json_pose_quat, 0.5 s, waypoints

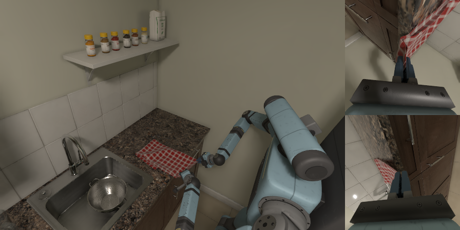R 484 -256 948, 78 -12 -62, -61 9 -79, 3. L 521 -81 945, 66 -53 -53, 57 -9 81, 3. Camera 200 655 1921, 42 -72 -54, -84 -53 6
{"right": {"position": [0.484, -0.256, 0.948], "rotation": [0.284, -0.586, 0.682, -0.334], "gripper": 0.003}, "left": {"position": [0.521, -0.081, 0.945], "rotation": [0.465, 0.724, 0.489, 0.144], "gripper": 0.003}}

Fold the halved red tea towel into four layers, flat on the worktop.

{"right": {"position": [0.472, -0.256, 0.943], "gripper": 0.000}, "left": {"position": [0.510, -0.082, 0.940], "rotation": [0.466, 0.724, 0.487, 0.148], "gripper": 0.000}}
